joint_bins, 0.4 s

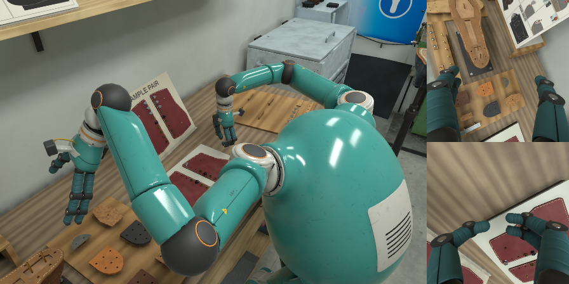R joints 112 37 -71 103 -88 92 100, 434 21 885, 1 0 -100, -99 17 -1, 24, tips 0 -21 129, 12 20 130, -12 20 131. L joints 117 146 -62 119 -94 104 -6, 244 625 1129, 20 54 -82, 98 -7 19, 126, tips 0 75 145, 12 -74 147, -12 -74 147. Torso joints 392. Base. Camera -338 676 1611, 64 -50 -58, -62 -79 0

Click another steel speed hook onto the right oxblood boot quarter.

106 192 140 175 133 127 40 47 128 128 128 128 128 128 128 128 128 128 128 128 128 128 128 128 255 128 128 128 128 128 128 128 128 128 128 128 128 128
